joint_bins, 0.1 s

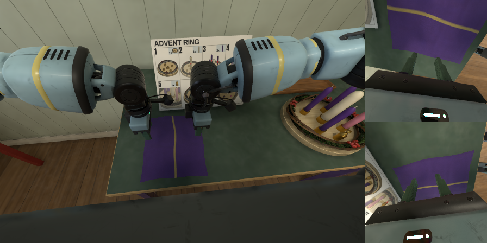R joints 127 26 -111 110 -88 72 -7, 451 -87 97, 4 0 -100, -100 1 -4, 46. L joints 127 26 -110 110 92 -72 -9, 452 88 98, 4 0 -100, -100 2 -4, 46. Torso joints 416. Base. Head -6 54. Camera 181 -7 513, 58 -6 -81, -10 -99 0

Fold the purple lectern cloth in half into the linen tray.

121 127 124 127 121 122 132 107 121 127 123 126 122 135 128 107 130 128 128 128 128 128
